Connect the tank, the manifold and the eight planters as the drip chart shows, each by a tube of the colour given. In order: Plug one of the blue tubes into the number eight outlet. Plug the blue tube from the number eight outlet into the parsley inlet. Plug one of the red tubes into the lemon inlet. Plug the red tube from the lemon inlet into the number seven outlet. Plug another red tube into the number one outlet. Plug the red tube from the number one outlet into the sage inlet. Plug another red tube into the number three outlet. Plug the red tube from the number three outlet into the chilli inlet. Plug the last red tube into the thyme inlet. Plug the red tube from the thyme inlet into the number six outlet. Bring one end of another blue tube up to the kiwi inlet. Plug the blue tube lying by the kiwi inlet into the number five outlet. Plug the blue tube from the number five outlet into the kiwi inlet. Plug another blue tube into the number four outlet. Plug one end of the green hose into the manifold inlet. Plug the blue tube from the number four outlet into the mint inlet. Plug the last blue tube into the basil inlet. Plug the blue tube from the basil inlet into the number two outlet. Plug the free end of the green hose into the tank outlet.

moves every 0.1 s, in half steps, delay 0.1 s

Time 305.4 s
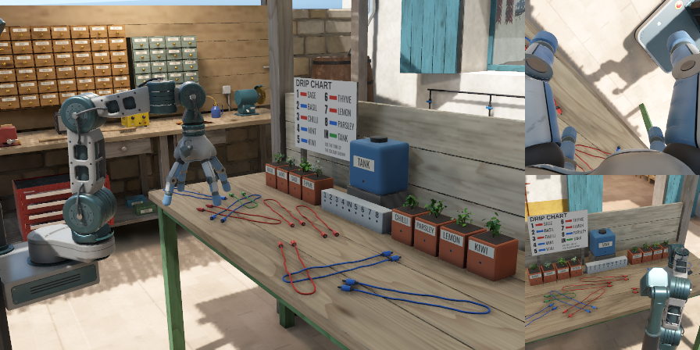C514 R453599595500600500439500579160t500407658i593500658m500593658r407500658e382542598

hold
R500494500
R500482500e500482500
R500464500e500464500
R500450500e500454500
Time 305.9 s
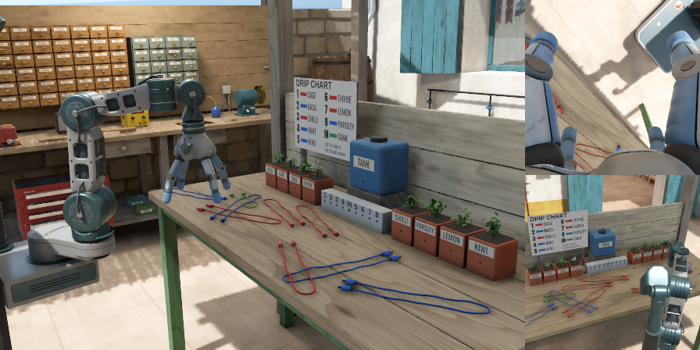C514 R453596595500600500439500579160t500407658i593500658m500593658r407500658e382541599

R500446500e500454502
R500448500e500456502
R500454502e500458500
R500464502e502458498
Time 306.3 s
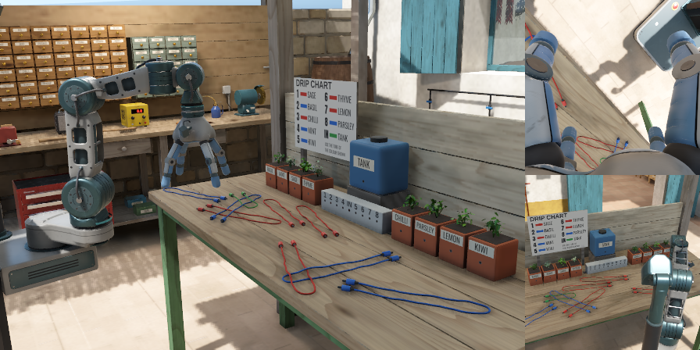C514 R453585595500600500439500579160t500407658i593500658m500593658r407500658e382531599

R500480500e504470498
Re504488498
hold
hold
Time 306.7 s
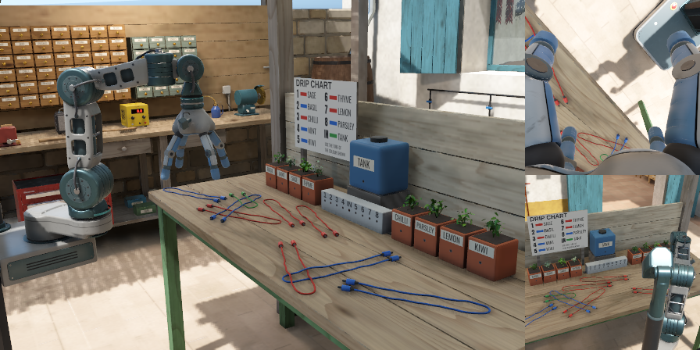C514 R453581595500600500439500579160t500407658i593500658m500593658r407500658e382525598

R498504500
hold
B501500497
B503500489
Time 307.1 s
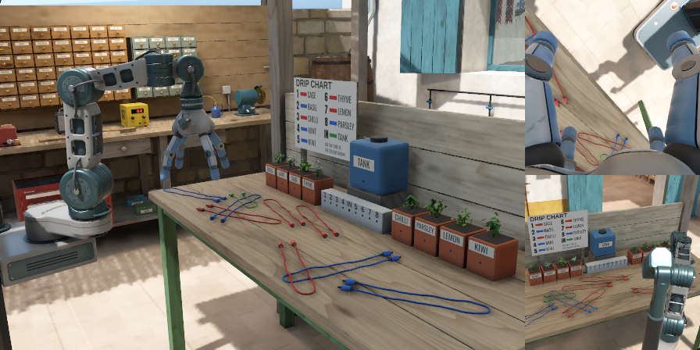C514 R453582595500600500439500579160t500407658i593500658m500593658r407500658e382525598

B506500480
R502500498 B509500471
B512500463
B514499455
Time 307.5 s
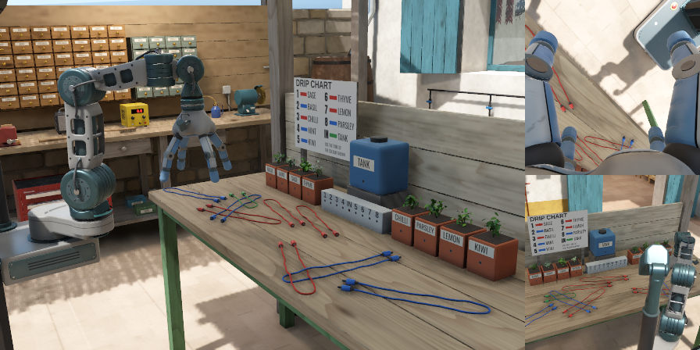C514 R454582589500600500444500583160t500407658i593500658m500593658r407500658e383525597

B516499448
B518499442
B520499437
R500500500 B522499431
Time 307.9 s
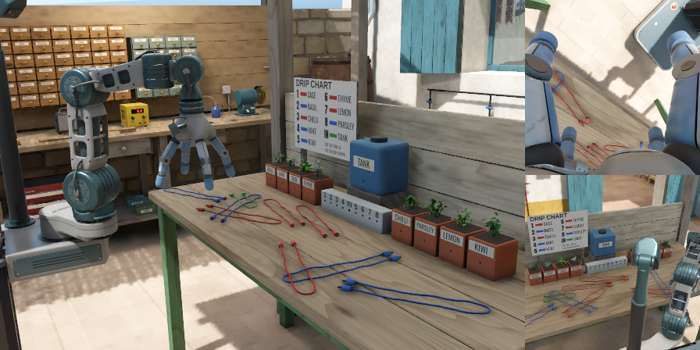C514 R455582572500600500459500591160t500407658i593500658m500593658r407500658e387525593

B523498427
R500500498 B524498424
B524498423
B525498422
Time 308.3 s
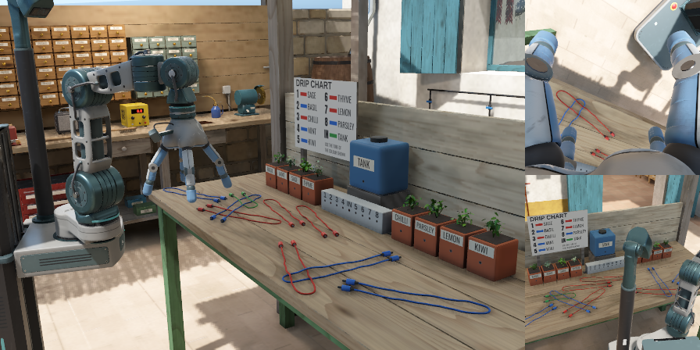C514 R452582550500600500481500598160t500407658i593500658m500593658r407500658e390525585

B525498420
R500500500 B525498421
B524498423
B523498426
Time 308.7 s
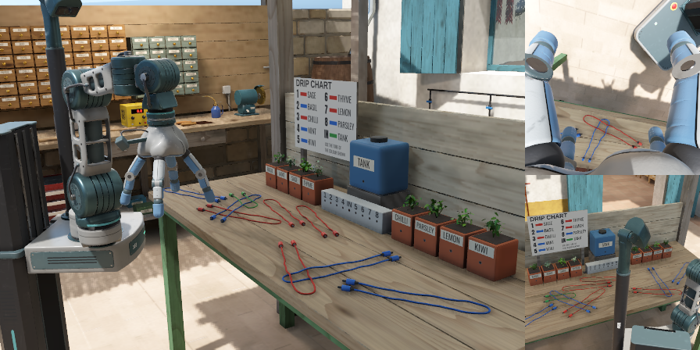C514 R443582527500600500506500600160t500407658i593500658m500593658r407500658e392525577

B523498430
B521498434
B519498440
B517499446
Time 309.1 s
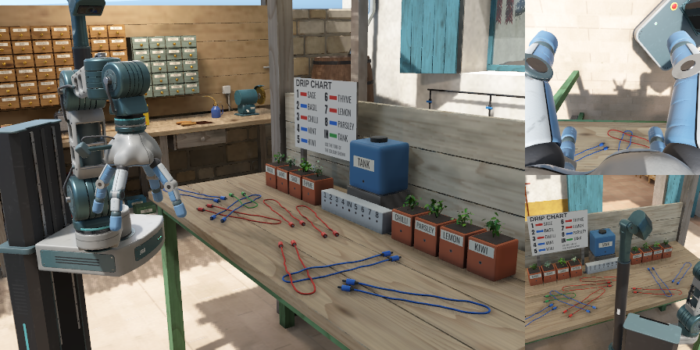C514 R431582509500600500527500596160t500407658i593500658m500593658r407500658e392525569

B515499453
B513499459
R500498502 B511499466
B508499475
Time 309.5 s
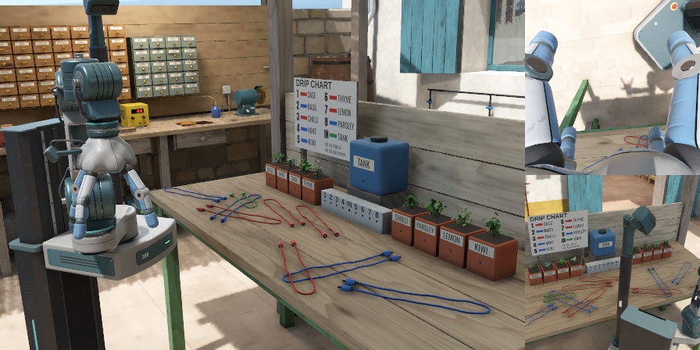C514 R421582499500600500541500591160t500407658i593500658m500593658r407500658e391525564

B505499483
R502500502 B502499492
B502499501
B504499511
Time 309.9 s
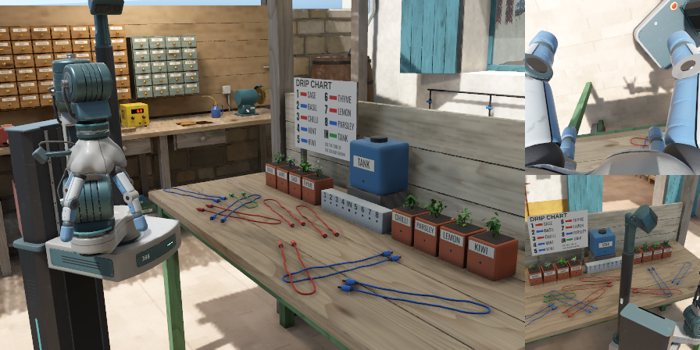C514 R419582497500600500544500590160t500407658i593500658m500593658r407500658e391525562

B507500521
R502498500 B511500532
R502498500 B514500542
B517500551
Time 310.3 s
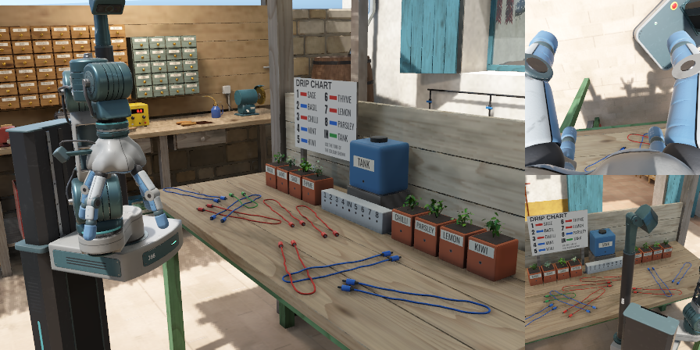C514 R430582499500600500538500592160t500407658i593500658m500593658r407500658e396525562

B520501559
R502498502 B523501567
B525501573
R502500502 B527502578
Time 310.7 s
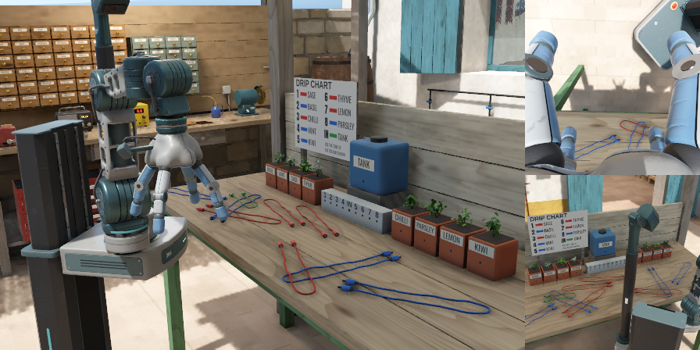C514 R458582506500600500522500598160t500407658i593500658m500593658r407500658e413525562

B528502583
B528502584
B529503584
B529503584
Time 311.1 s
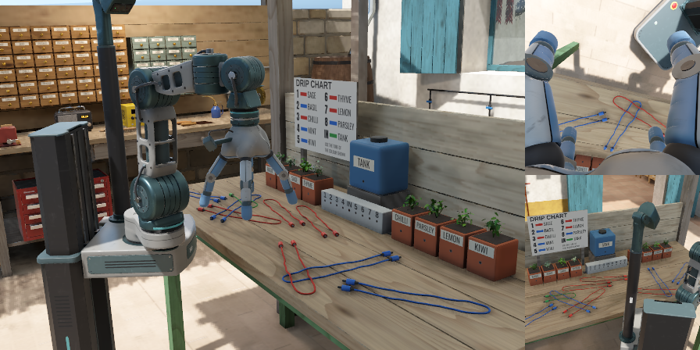C514 R493582524500600500498500600160t500407658i593500658m500593658r407500658e435525567

B528503581
B527503576
B525502571
B523502564
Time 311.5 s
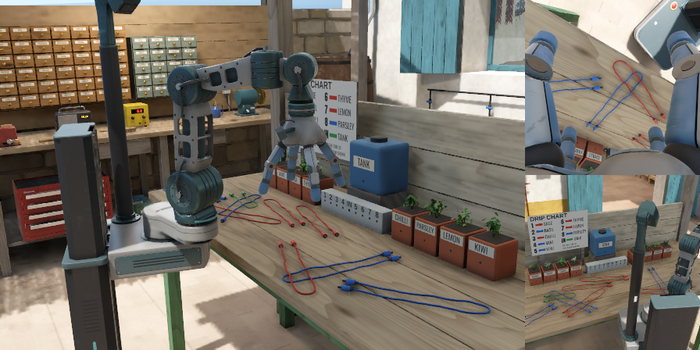C514 R523582550500600500474500597160t500407658i593500658m500593658r407500658e456525578

B521502558
B518502550
B515502540
R498500498 B512501530
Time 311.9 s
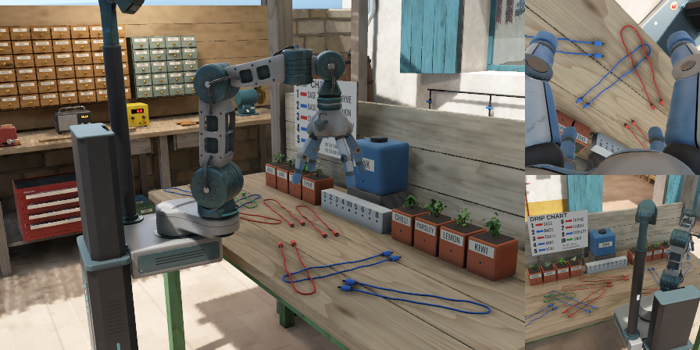C514 R540582573500600500458500591160t500407658i593500658m500593658r407500658e470525590

B509501521
R500500496 B505501512
hold
hold
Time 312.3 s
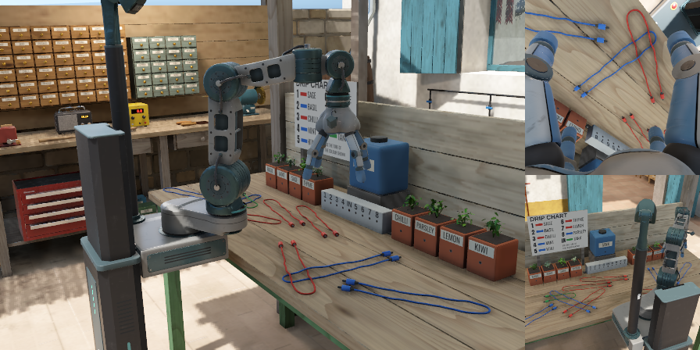C514 R545582581500600500453500588160t500407658i593500658m500593658r407500658e476525595

hold
hold
hold
R498500500
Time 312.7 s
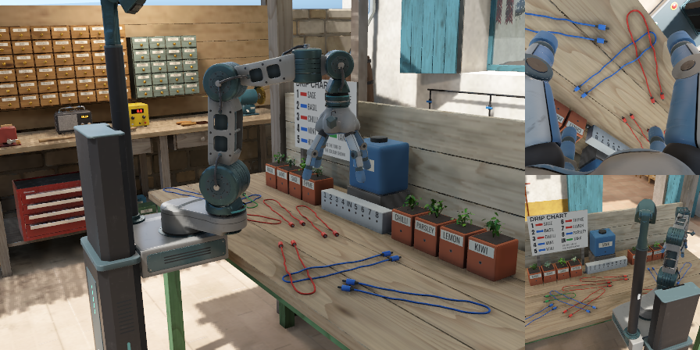C514 R545582581500600500453500588160t500407658i593500658m500593658r407500658e475525595

hold
R500500500
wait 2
R509512509500502500500t500503500i497500500m500497500r503500500 B500500500
R517526514500504500500t500505500i495500500m500495500r505500500
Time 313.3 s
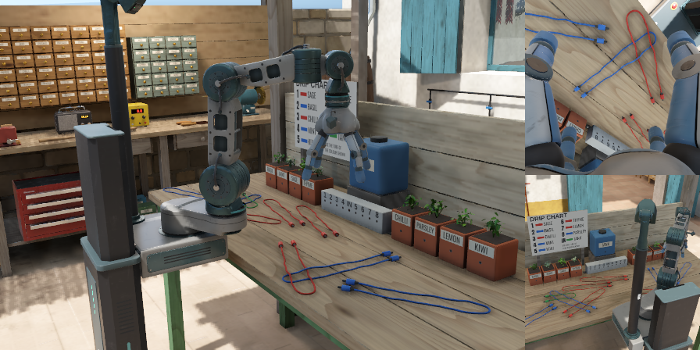C514 R545582581500600500453500588160t500407658i593500658m500593658r407500658e475525595

R528542523500510500500
R537558533498522500500t500504500i496500500m500496500r504500500
R544568542498534500500t500504500i496500500m500496500r504500500
R549570546498540500500t500505500i496500500m500496500r504500500
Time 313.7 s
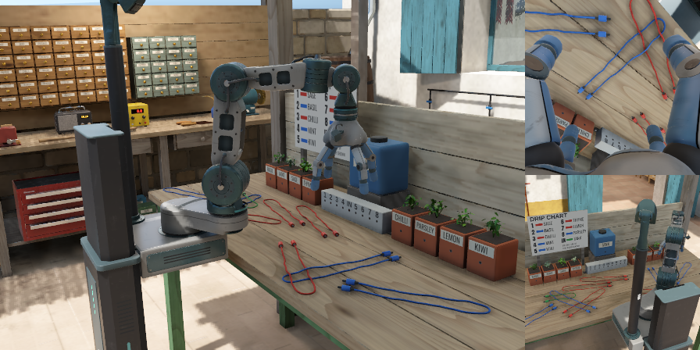C514 R552592586499600500464499593155t500413658i587500658m500587658r413500658e479526596

R549566548500544498500t500504500i496500500m500496500r504500500
R551564547500548498500t500504500i496500500m500496500r504500500
R553564547500550498500t500504500i496500500m500496500r504500500
R555564549500548498500t500504500i496500500m500496500r504500500
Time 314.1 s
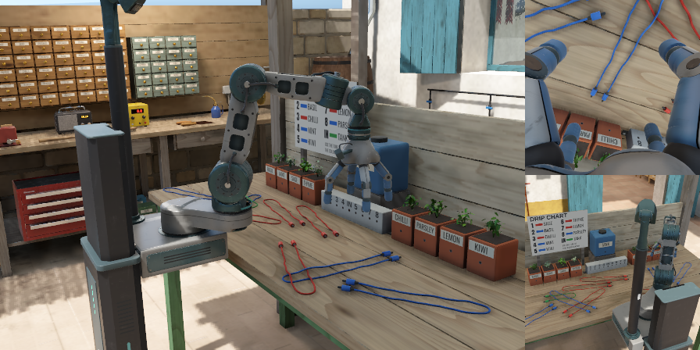C514 R562607596499600500497500600145t500419658i582500658m500582658r418500658e490527601

R555560551500546498500t500504500i496500500m500497500r504500500
R557556551500542498500t500504500m500497500
R557550547500536498500t500504499i497500499m500497499r503500499
R552540543500528498500t500505499i496500499m500496499r504500499
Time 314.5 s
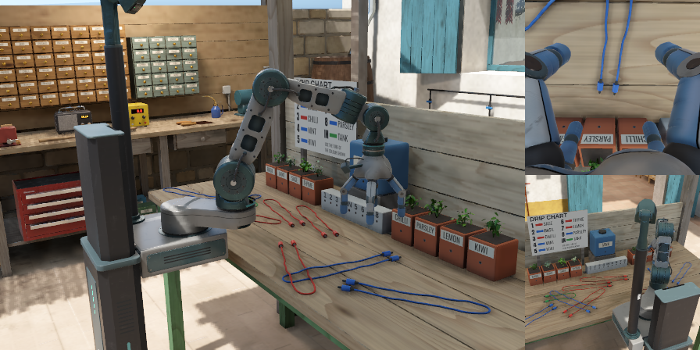C514 R574620607499600500530500596135t500424658i578500658m500578658r422500658e504531607

R542526536500516498500t500511500i489500500m500489500r511500500
R533514527t500513500i488500500m500488500r512500500
R520506516502502500500t500513500i488500500m500488500r512500500
Rt500512500i488500500m500489500r512500500
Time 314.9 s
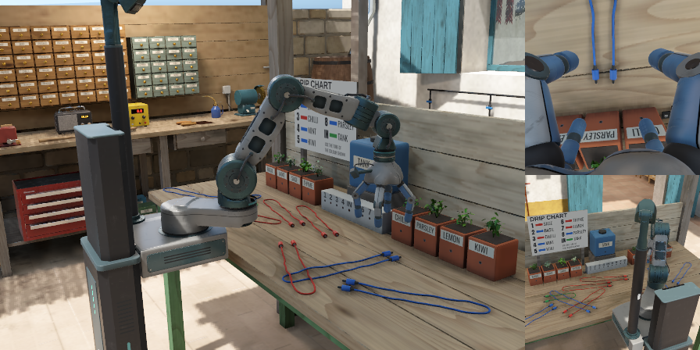C514 R583625614500600500540500592112t500436657i567500658m500567658r433500658e514536612

Rt500512500i488500500m500488500r512500500
Rt500512500i488500500m500488500r512500500
Rt500512500i488500500m500488500r512500500
Rt500512500i488500500m500488500r512500500
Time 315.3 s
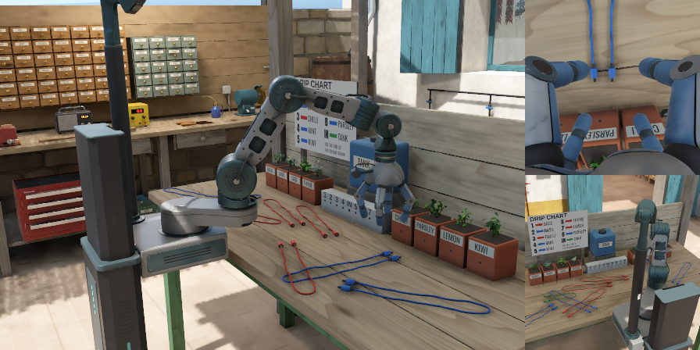C514 R583625614500600501540500592084t500451657i554500658m500554658r446500658e515536612

Rt500512500i488500500m500488500r512500500
Rt500512500i488500500m500488500r512500500
R496516498t500512500i488500500m500487500r513500500
R487540493t500512500i488500500m500487500r513500500
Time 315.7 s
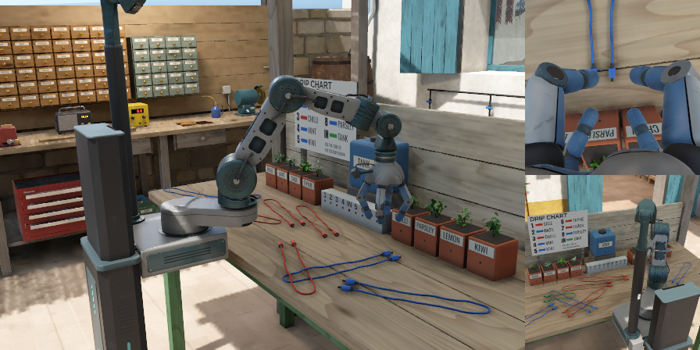C514 R583625614500600501540500592055t500466657i540500658m500540658r460500658e515536612

R481564492t500511500i487500500m500487500r513500500
R479580492t500505500i487500500m500487500r513500500
R481580494i498500499m500498499r502500499
R485572493500502498500t500504499i495500498m500495498r505500498
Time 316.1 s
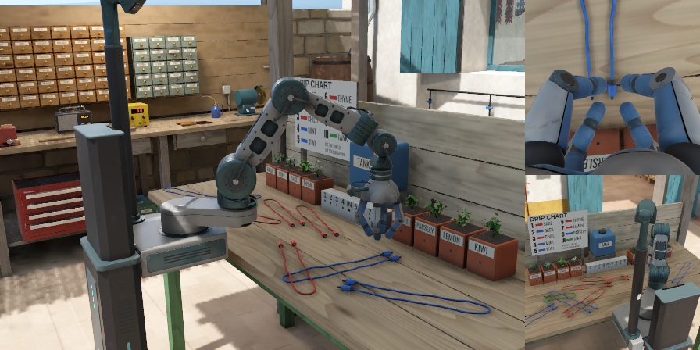C514 R579640613499600501540500592029t500477657i525500658m500525658r475500658e517537611

R492558497t500501500i498500500m500498500r501500500
R496542498t500503499i494500499m500494499r506500499
R496532500t500501499r505500499
R498528498t500502499i496500498m500496498
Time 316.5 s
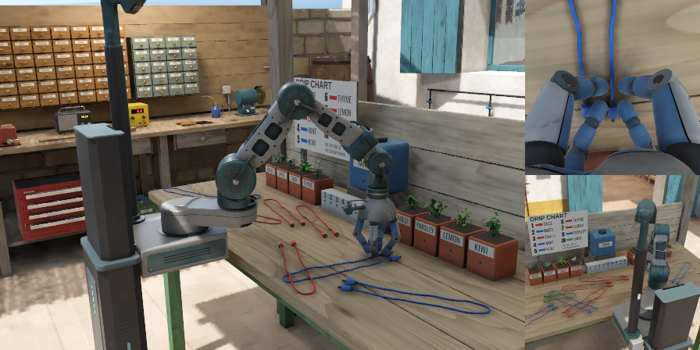C514 R577651612500600501541499591023t500480657i522500657m500522657r478500657e521541611

R500520498t500500501i499500500m500499500r501500500
R500510500t500501500i498500500m500498500r501500500
Ri499500500m500499500
Rr501500500
Ri499500500m500499500
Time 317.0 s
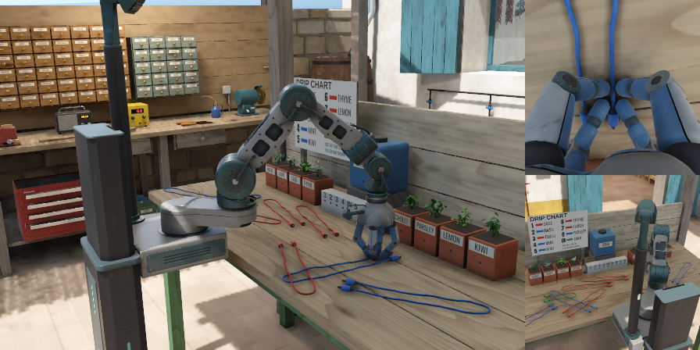C514 R577654612500600500541500591018t500482656i519500656m500519656r481500656e522542611

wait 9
R500506502
R500496502
R500486502
R502472500t500501500m500499500
R500464500
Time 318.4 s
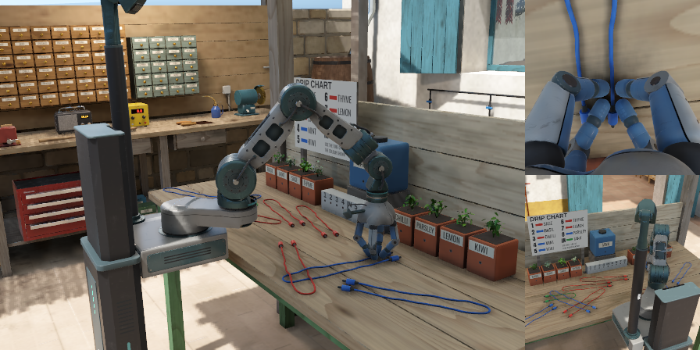C514 R577652612500600500541500591018t500481656i518500656m500518656r482500656e521541611

R500510500i499500500
Rr501500500
hold
Rt500501500
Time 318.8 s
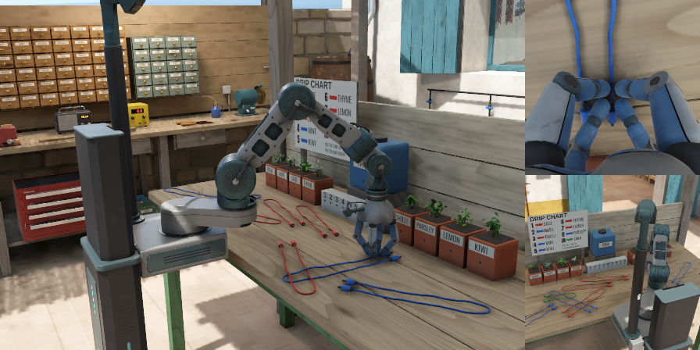C514 R577652612500600501541500591016t500482656i518500656m500518656r482500656e521541611

R498498500m500499500
Rt500502502i499500502m500498502r501500502
Rt500496502i503500502m500503502r496500502
R500502500t500496501m500504501
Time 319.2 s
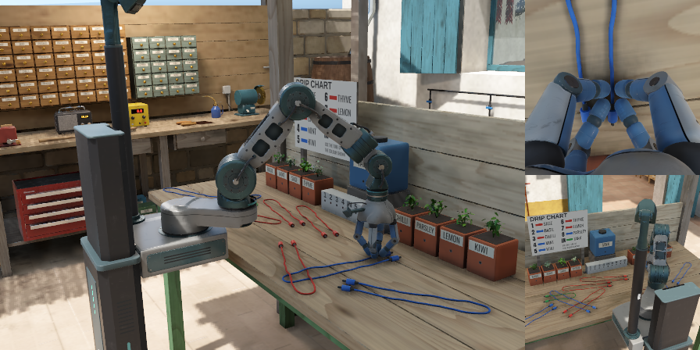C514 R577652612500600501541499591014t500483657i517500656m500517656r483500656e521541611

R502508500498500500500i503500500
R502512500
R502514502
R500512500
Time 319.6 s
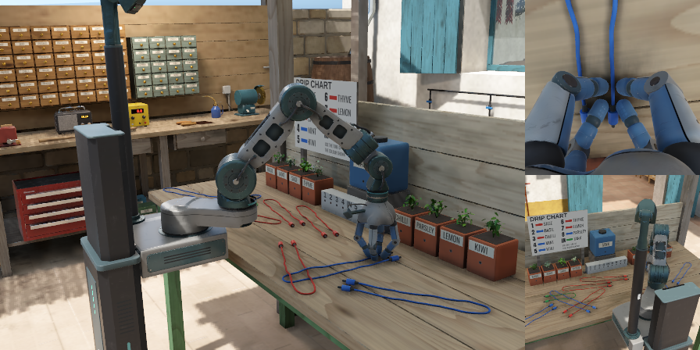C514 R578653612500600500541500591022t500480657i520500657m500520657r480500658e522542611

Rt500504500i496500500m500496500r505500500
hold
Rt500505500m500496500
R498512502t500505500i496500500m500496500r505500500
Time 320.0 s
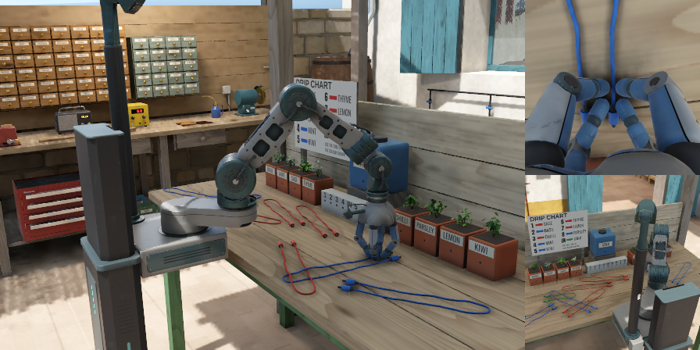C514 R578653612501600499541500591017t500482657i518500657m500518657r482500657e522542611

Ri496500500m500496500r505500500
Rt500505500i496500500m500496500r505500500
Rt500505500i496500500m500501500r499500500
Rt500505500i495500500
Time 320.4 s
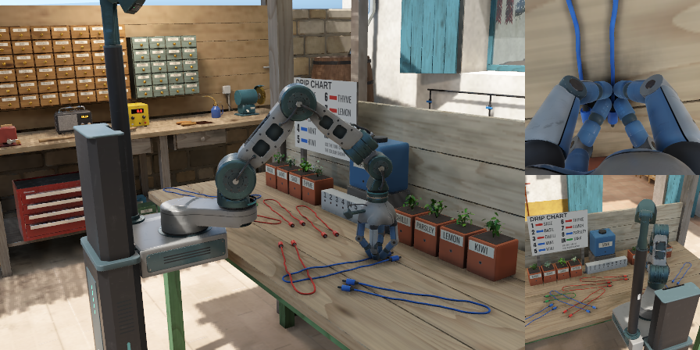C514 R578653612501600500541500591010t500486658i515500657m500516658r485500658e522542611

Rt500506500i494500500
Rt500501500i494500500
Rt500501499i493500499
Rt500505498i495500498m500499500r502500500
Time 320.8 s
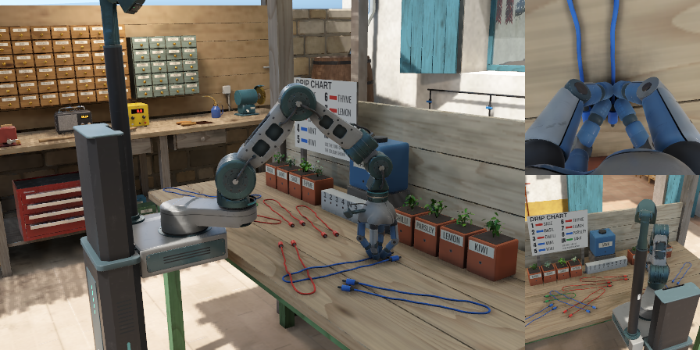C514 R578653612501600499541500591009t500489659i514500659m500517657r484500658e522542611

Rt500507497i492500496m500495498r505500498
R500506502
R500494502t500507497
R498482502
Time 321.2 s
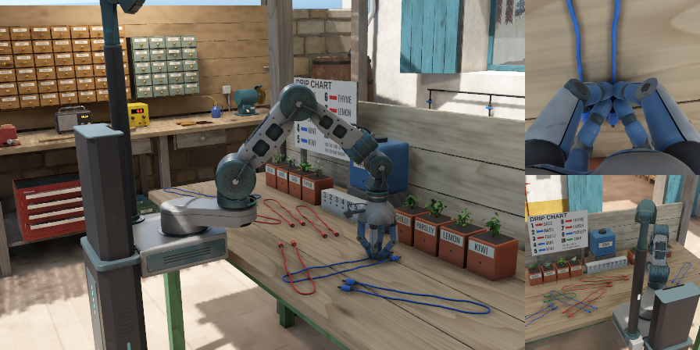C514 R578653612500600500541500591006t500489659i512500659m500514656r486500657e522542611

R498470500
R498462500
R500460500
R500472500
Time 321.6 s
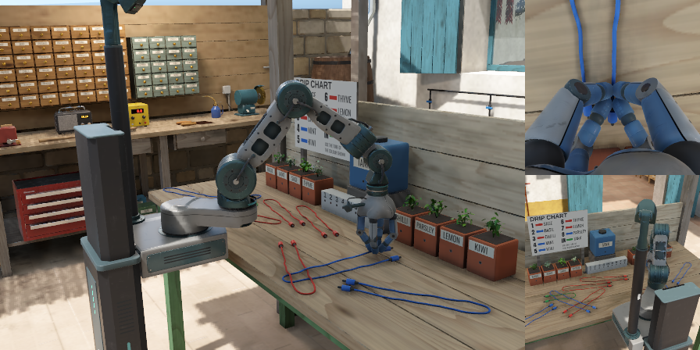C514 R577647612500600500541500591005t500489659i513500659m500513656r487500657e519539611

hold
hold
hold
hold
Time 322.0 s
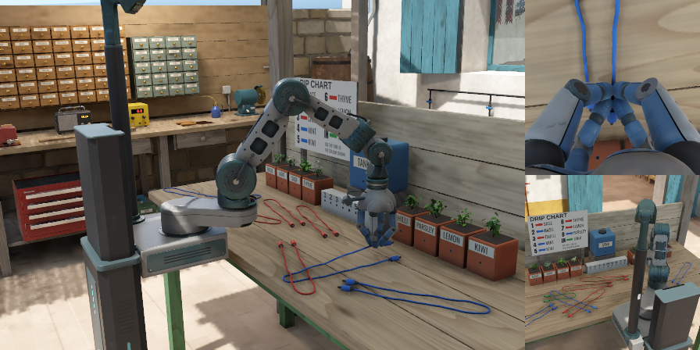C514 R577644612500600500541500591005t500489659i513500659m500513656r487500657e517538611

R493482515t500508496m500498499r504500498
R485464534502498498500i491500495
R468460559502494496500
R451468579503490494500m500498499r504500498
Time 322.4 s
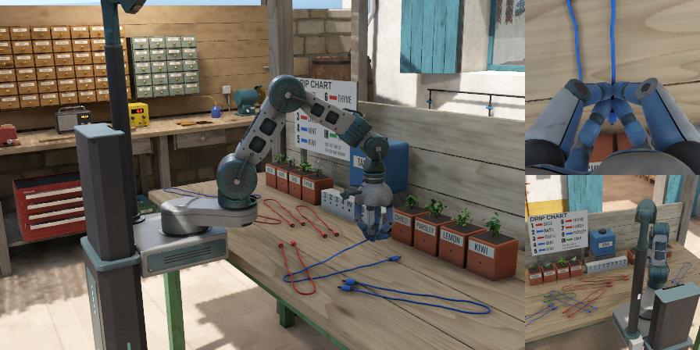C514 R575639617501600500540499592004t500489659i512500659m500512656r487500657e514536613

R445484594503488492500
R443500600505488491500
R457522601505490491500
R479536594505490493500
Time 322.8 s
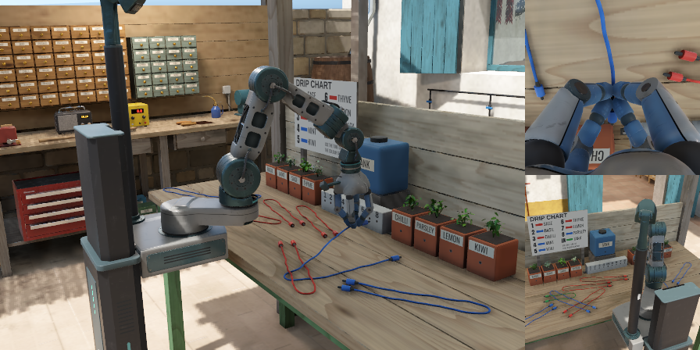C514 R564637637508600504532494595004t500489659i512500659m500512655r487500656e503530619

R511540577504492496500
R538536557
R544522540
R537510527
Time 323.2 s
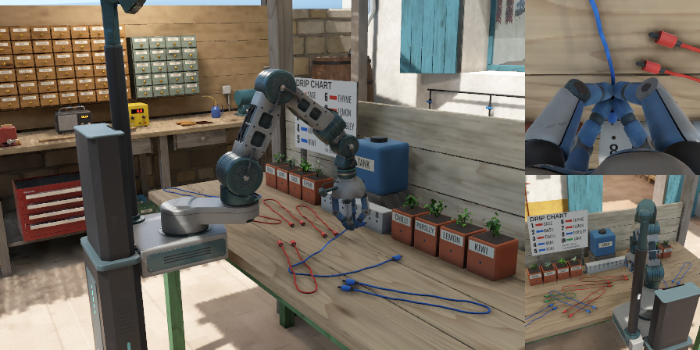C514 R567645652510599506527492596004t500489659i512500659m500512655r487500656e508532628

R521502514
hold
hold
R500500500500498498500
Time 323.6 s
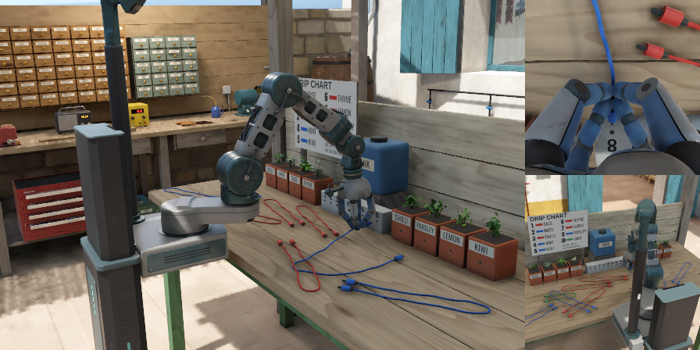C514 R571645655510599506528492596004t500489659i512500659m500512655r487500656e512535631

R500500500
hold
R502498500
R513496505498500504500
R523494510497498506500
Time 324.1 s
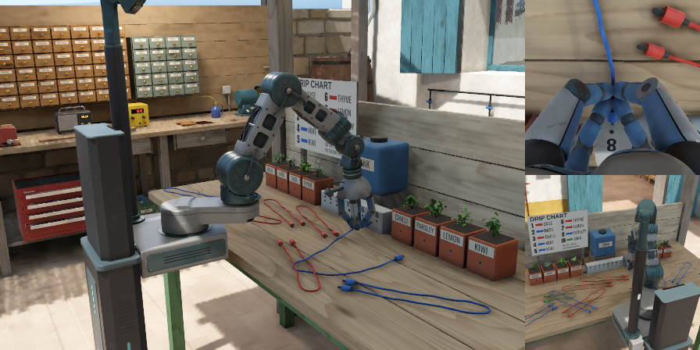C514 R571645655511599506527492596004t500489659i512500659m500512655r487500656e512535631

R521496510
R515498507
R510500503
R509500505
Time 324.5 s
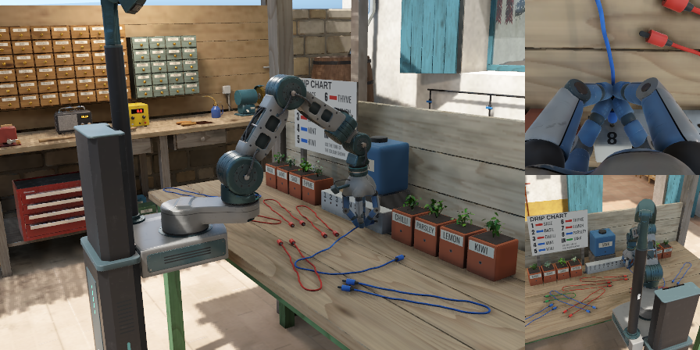C514 R575644657508600504526494596004t500489659i512500659m500512655r487500656e515537633

hold
R502500502500500500500
hold
hold
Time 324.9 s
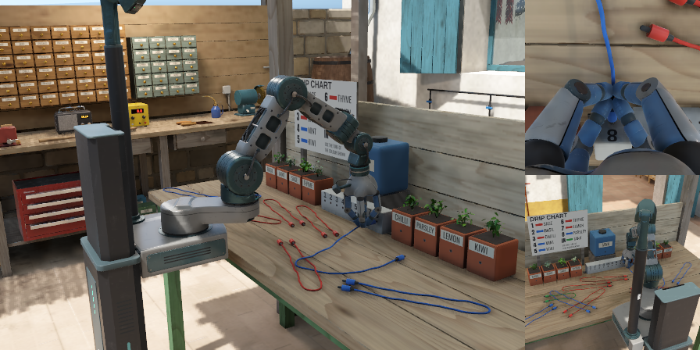C514 R576644657508600504526494596004t500489659i512500659m500512655r487500656e516538634

hold
R504500502t500509495i489500494m500497498r506500497
R509500505t500512494i484500492m500492496r510500495
R511500507t500513493i483500491m500491495r511500494
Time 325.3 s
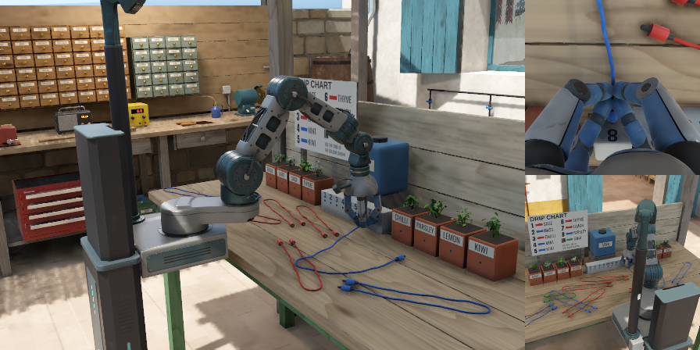C514 R577644657508600504526494596004t500489659i512500659m500512655r488500656e516538634

R511498507500500500500
R511498509
R513498509
R517498510
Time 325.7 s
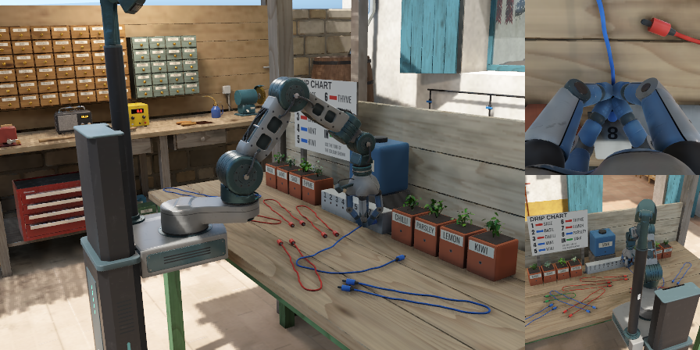C514 R578644658507600504526494596002t500489659i512500659m500510654r489500656e518539635

R519498510
hold
hold
hold
